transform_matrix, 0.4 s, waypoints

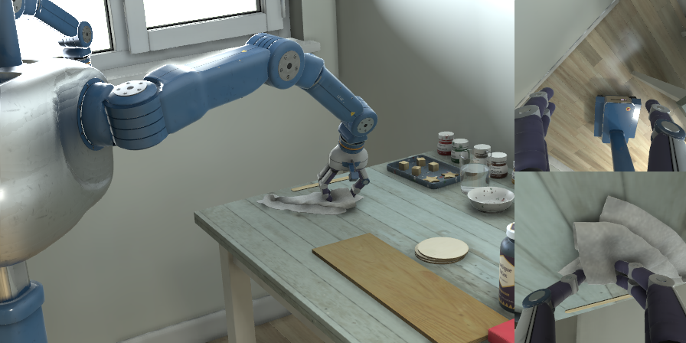R 675 -433 21, 28 27 -92, -47 88 11, 40, tips 0 -29 145, 12 28 147, -12 29 147. L 658 226 187, 0 0 -100, 0 -100 0, 126, tips 0 75 145, 12 -74 147, -12 -74 147. Camera -1117 -874 759, 88 32 -34, 31 -95 -8
right matrix: -0.837 -0.467 0.284 0.675 -0.398 0.877 0.270 -0.433 -0.375 0.113 -0.920 0.021; gripper: 0.040; thumb: 0.000 -0.029 0.145; index: 0.012 0.028 0.147; middle: -0.012 0.029 0.147
left matrix: 1.000 0.001 -0.002 0.658 0.001 -1.000 0.001 0.226 -0.002 -0.001 -1.000 0.187; gripper: 0.126; thumb: 0.000 0.075 0.145; index: 0.012 -0.074 0.147; middle: -0.012 -0.074 0.147

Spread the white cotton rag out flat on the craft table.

right matrix: -0.831 -0.468 0.302 0.684 -0.411 0.881 0.234 -0.449 -0.375 0.071 -0.924 0.018; gripper: 0.104; thumb: 0.000 -0.066 0.144; index: 0.012 0.065 0.144; middle: -0.012 0.054 0.147
left matrix: 1.000 0.001 -0.001 0.659 0.001 -1.000 0.002 0.225 -0.001 -0.002 -1.000 0.187
